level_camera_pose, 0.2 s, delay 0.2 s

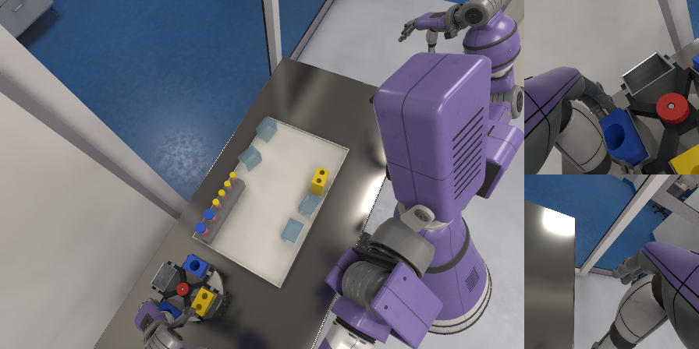R 410 747 748, 0 100 0, -56 0 83, 96, tips 15 -12 123, 21 106 124, 4 106 125, -12 107 122. L -360 876 -17, 0 100 0, 88 0 -48, 60, tips 15 -7 125, 24 -82 126, 6 -82 125, -11 -43 56. Base. Camera 1030, -10 91 41, 99 11 0
R603687437500600500444500583096t500500500i500500500m500500500r500500500 L410719246500600500588500452060t500500500i500500500m500500500r500500500 B500500500

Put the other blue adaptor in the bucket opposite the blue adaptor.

L412710252500600500588500452071t500505500i500493500m500493500r500501504
